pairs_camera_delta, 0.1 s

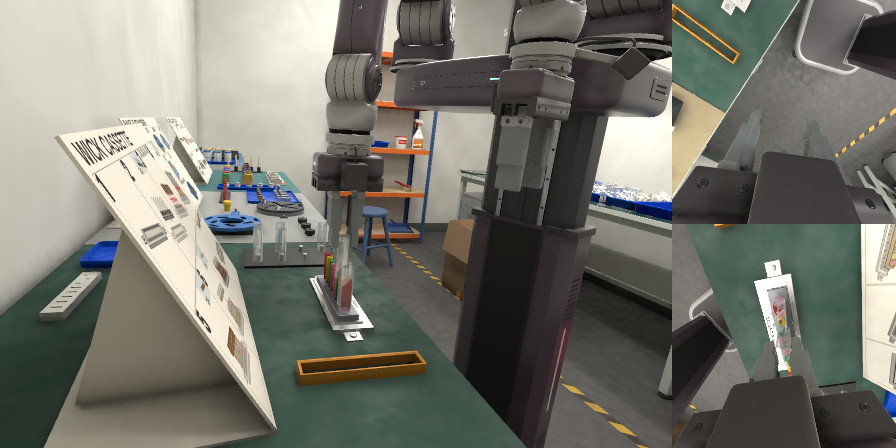R 10 20 600, -6 97 24, -97 0 -24, 18. L 228 -56 496, -6 97 24, 76 -11 64, 50. Base. Camera 284, 6 -97 -24

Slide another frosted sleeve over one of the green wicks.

R: position x=-1 y=+8 z=+2 grip=-3 | L: position x=+0 y=+0 z=+0
